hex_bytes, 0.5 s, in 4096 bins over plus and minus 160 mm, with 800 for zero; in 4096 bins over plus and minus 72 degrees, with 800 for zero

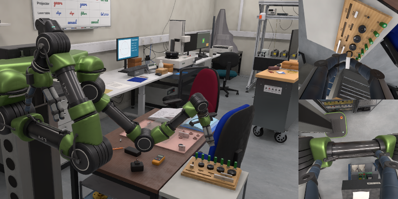R -343 325 882, 0 100 0, 88 0 -48, 126, tips 0 -75 146, 12 74 147, -12 74 147. L 346 642 1377, 31 93 -20, 20 14 97, 3, tips 0 10 144, 12 -10 146, -12 -10 146. Base. Camera 1586, 1 29 96, 100 -3 0

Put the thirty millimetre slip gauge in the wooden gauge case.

800800800800800800000800800800800800800800800800A827DAC5F7DE8F5920FFF80080E80D8008157F5800800800800800800
